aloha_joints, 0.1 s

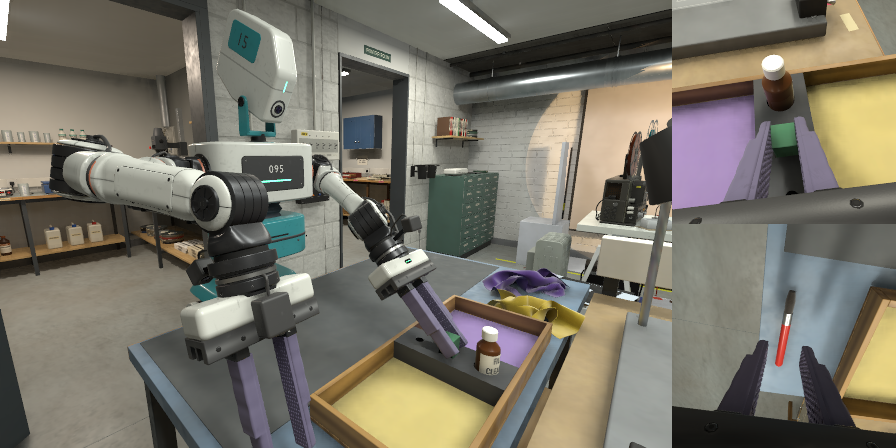R joints 98 43 -106 61 -85 67 -162, 659 -370 73, 31 0 -95, 0 100 0, 36. L joints 64 -8 -60 59 13 -75 -124, 693 -53 59, 71 0 -71, 0 -100 0, 24. Torso joints 354. Base. Camera 892 -532 364, -68 70 -20, 72 70 -1
[1.119, -0.135, -1.051, 1.023, 0.230, -1.310, -2.161, 0.19, 1.714, 0.745, -1.848, 1.065, -1.492, 1.171, -2.819, 0.28, 0.354, 0.000, 0.000, 0.000]

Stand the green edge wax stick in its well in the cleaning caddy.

[1.118, -0.135, -1.051, 1.021, 0.231, -1.309, -2.162, 0.34, 1.713, 0.745, -1.848, 1.063, -1.492, 1.171, -2.820, 0.28, 0.354, 0.000, 0.000, 0.000]
